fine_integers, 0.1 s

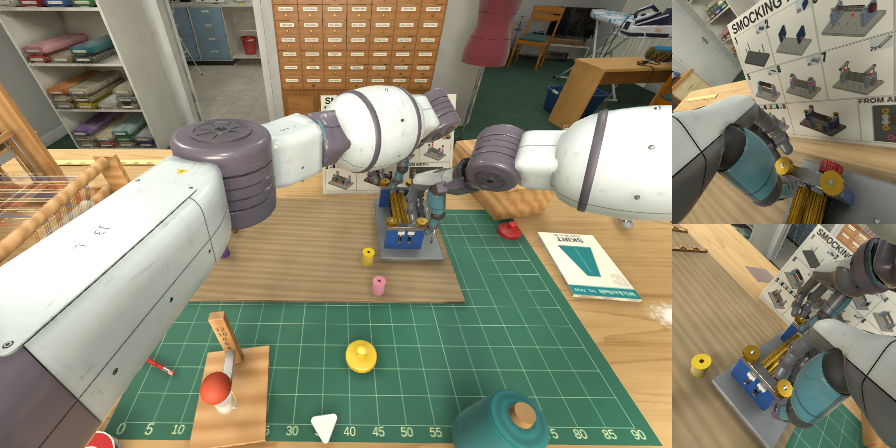R 737 -206 115, 0 0 -100, 95 32 0, 28, tips 22 34 153, 34 82 155, 9 83 154. L 911 -139 116, 0 1 -100, -74 -67 -1, 30, tips 21 -32 153, 34 -83 154, 9 -82 154. Base. Head 0 41. Camera 194 0 583, 75 0 -66, 0 -100 0
73722,-20630,11452,-18350,-25490,25,2847,2154,3369,15341,3381,8191,15467,869,8319,15415,91074,-13900,11595,-28668,12697,2,3028,2149,-3204,15302,3351,-8341,15424,881,-8204,15401,0,0,0,-1,7223

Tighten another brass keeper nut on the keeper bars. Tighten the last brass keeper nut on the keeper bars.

73706,-20627,11452,-18354,-25487,23,2072,2155,3858,15340,3380,7704,15466,872,7932,15413,91084,-13875,11602,-28670,12699,6,2435,2153,-3594,15301,3351,-7995,15422,881,-7830,15410,11,1,0,-1,7244
